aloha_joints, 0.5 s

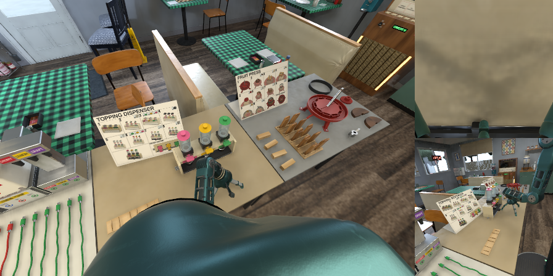R joints 28 2 94 -42 -96 -94, 310 -208 19, -4 0 -100, 49 87 -2, 148, tips 0 -109 135, 94 54 138, -94 54 138. Torso joints 763. Base. Head -25 55. Camera 95 -31 847, 52 -24 -82, -42 -91 0
[0.487, 0.031, 1.635, -0.725, -1.681, -1.638, 1.00, 0.000, -0.109, 0.135, 0.094, 0.054, 0.138, -0.094, 0.054, 0.138, 0.763, 0.000, 0.000, 0.000, -0.438, 0.959]

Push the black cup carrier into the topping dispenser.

[0.485, 0.039, 1.603, -0.723, -1.664, -1.619, 1.00, 0.000, -0.109, 0.135, 0.094, 0.055, 0.138, -0.094, 0.054, 0.137, 0.763, 0.000, 0.000, 0.000, -0.438, 0.959]
